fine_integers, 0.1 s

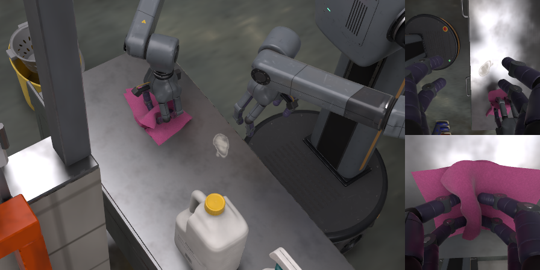R 595 -186 855, 0 0 -100, -4 -100 0, 24, tips 22 -26 172, 22 18 169, -22 17 169, -22 -17 169. L 455 83 1040, 0 0 -100, 100 -4 0, 99, tips 22 59 176, 22 -59 176, -22 -59 176, -22 59 176. Camera 1271 787 2453, -37 -43 -82, -82 58 7
59493,-18592,85471,31390,-686,61,2444,2221,-2596,17152,2211,1768,16932,-2211,1726,16935,-2211,-1671,16905,45508,8267,103989,-22610,-21794,4,9929,2239,5913,17613,2211,-5936,17601,-2211,-5937,17623,-2211,5933,17612

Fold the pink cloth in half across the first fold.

59484,-18642,85358,31388,-700,47,2138,2221,-2232,17367,2211,1886,17259,-2211,1740,17263,-2211,-1682,17236,45503,8275,104004,-22610,-21798,3,9954,2238,5907,17609,2211,-5920,17599,-2211,-5921,17620,-2211,5916,17609
